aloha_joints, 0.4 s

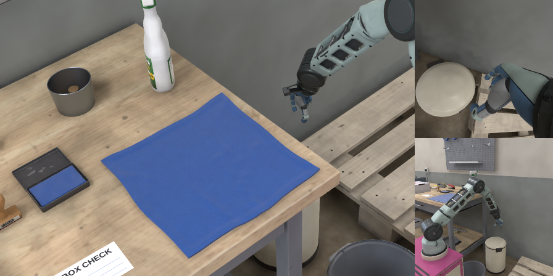R joints 21 49 15 95 -47 18 52, 969 -194 592, -20 12 -97, 90 -36 -23, 42, tips 13 4 99, 12 81 103, 5 37 62, -8 34 56, -18 33 50. Camera -65 780 1852, 62 -39 -68, -61 -79 -10
[0.366, 0.847, 0.264, 1.665, -0.816, 0.318, 0.909, 0.52, 0.013, 0.004, 0.099, 0.012, 0.081, 0.103, 0.005, 0.037, 0.062, -0.008, 0.034, 0.056, -0.018, 0.033, 0.050]

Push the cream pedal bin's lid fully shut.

[0.385, 0.715, 0.289, 1.789, -0.784, 0.330, 0.901, 0.75, 0.013, -0.010, 0.104, 0.013, 0.089, 0.104, 0.005, 0.037, 0.062, -0.008, 0.034, 0.056, -0.017, 0.033, 0.050]
